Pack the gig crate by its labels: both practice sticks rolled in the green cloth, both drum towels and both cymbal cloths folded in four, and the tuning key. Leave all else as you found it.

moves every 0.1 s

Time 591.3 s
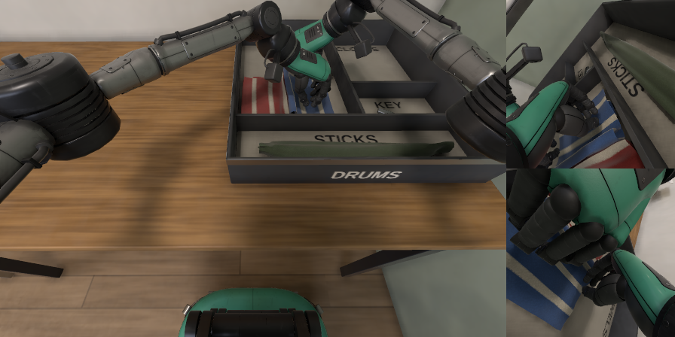C556 R535584388510590542401514494004t515537624i521556625m504557625r488557622l473559610e573538293 L536584355516598514401515503004t515462625i521444625m504444625r487443622l473441609e443539295 E500543

hold
hold
L500500500
L500501501
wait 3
R498493499500499501500t500494500i500506500m500505500r500506500l500506500 L498493499499499502500t500505500i500495500m500495500r500495500l500495500
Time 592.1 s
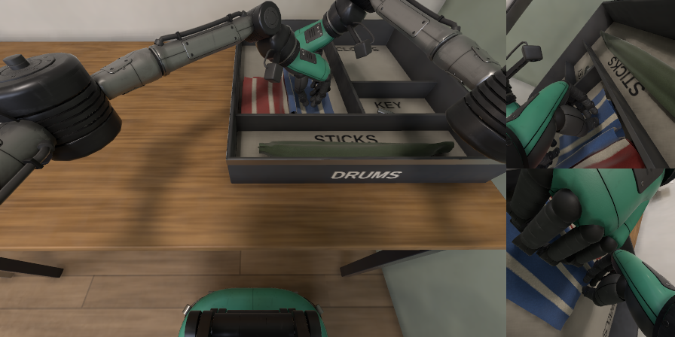C556 R535584388510590542401514494005t515537624i521557625m504557625r488557622l473559610e573538293 L535585356516598514401515502004t515463625i521444625m504444625r487443622l473441609e443539295 E500543

R496486499499499503500t500489500i500511500m500511500r500509500l500507500 L496487499499499504500t500510500i500490500m500490500r500491500l499490500
R494483499499499504500t500489500i500510500m500510500r500510500l500511500 L495484499499499505500t500511500i500489500m500489500r500491500l500490500
R492485499499499504500i500506500 L494487499498500505500r500493500l500493500
R492488500499499503500 L493490499498500505500
R491489501498500503500 L493491499498499505500
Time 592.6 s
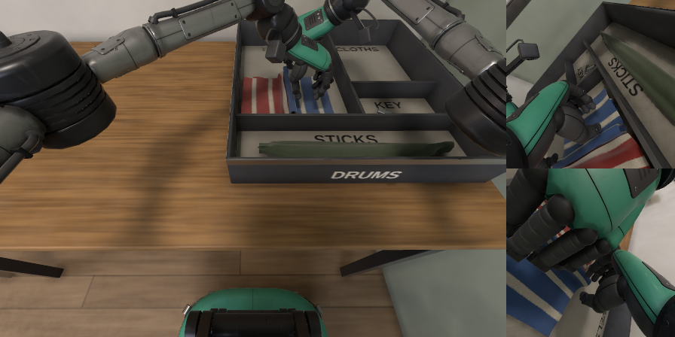C556 R531577388504591540401508492027t515525624i521568625m504568625r488568622l473571610e571535293 L532578355507599511400507501027t515474625i521432625m504432625r487432622l472430610e444534296 E500543

R491492500498500503500r500501500 L492494499499499505500
R489494499498500503500 L492495498499500504500e498490500
R489496499 L491497498499500504500
R489497500499500502500 L492497498499500504500
R493499500 L494499499
